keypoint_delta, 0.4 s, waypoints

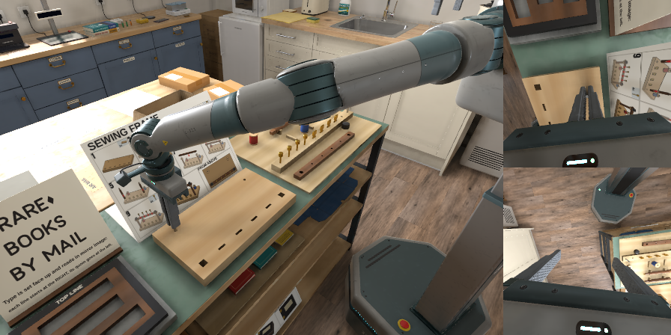R 732 248 1273, 0 100 0, -85 0 -53, 128. L -218 608 547, 0 100 -1, -75 0 66, 6. Base. Camera 679, -1 62 79, 100 2 0

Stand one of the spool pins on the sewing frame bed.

R500500500500500500500499500 L500500499487500514514500490 B500500500
